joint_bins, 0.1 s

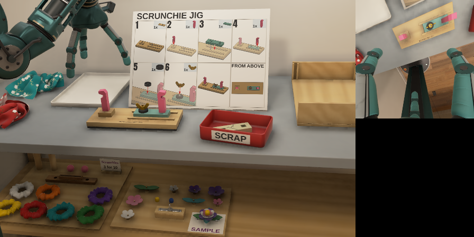R joints 33 6 123 43 -112 125, 377 -110 207, 0 0 -100, -71 -71 0, 148, tips 0 -84 153, 73 42 153, -73 42 153. Torso joints 823. Camera -575 -635 541, 86 28 -43, 28 -96 -6

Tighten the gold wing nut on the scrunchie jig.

128 128 128 128 128 128 255 128 128 128 128 128 128 128 128 128 128
